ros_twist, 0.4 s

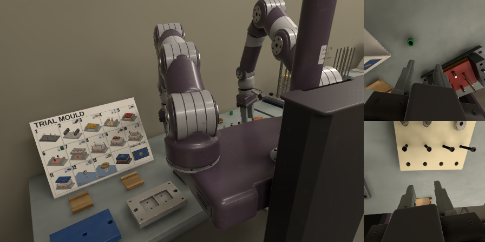R 449 -285 139, -3 -12 -99, 36 -93 10, 40. L 502 73 118, -8 -4 -100, -56 -83 8, 40. Base. Camera -378 393 644, 83 -34 -44, -40 -91 -5

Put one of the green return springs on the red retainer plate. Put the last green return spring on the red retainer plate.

right_twist: {linear: {x: 0.085, y: -0.153, z: -0.017}, angular: {x: 0.11, y: -0.26, z: -0.57}}
right_gripper: {position: 0.050}
left_twist: {linear: {x: 0.050, y: 0.029, z: 0.000}, angular: {x: 0.06, y: -0.07, z: 0.36}}
left_gripper: {position: 0.040}
cmd_vel: {linear: {x: 0.000, y: 0.000}, angular: {z: 0.000}}
